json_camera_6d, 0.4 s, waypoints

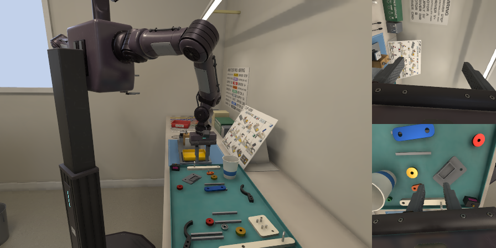R 72 155 915, -2 97 26, -99 2 -15, 34. L -336 -274 1423, 100 0 5, 2 -97 -25, 110. Base. Camera 1349, 2 -97 -26
{"right": {"position": [0.072, 0.155, 0.915], "rotation": [0.150, 0.258, -0.955, -0.989, 0.024, -0.148], "gripper": 0.034}, "left": {"position": [-0.336, -0.274, 1.423], "rotation": [-0.043, -0.255, 0.966, 0.016, -0.967, -0.255], "gripper": 0.110}, "base": [0.000, 0.000, 0.000]}

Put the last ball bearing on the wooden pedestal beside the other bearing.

{"right": {"position": [0.094, 0.217, 0.787], "rotation": [-0.001, 0.262, -0.965, -1.000, -0.016, -0.004], "gripper": 0.034}, "left": {"position": [-0.336, -0.274, 1.423], "rotation": [-0.043, -0.255, 0.966, 0.015, -0.967, -0.254], "gripper": 0.110}, "base": [0.000, 0.000, 0.000]}
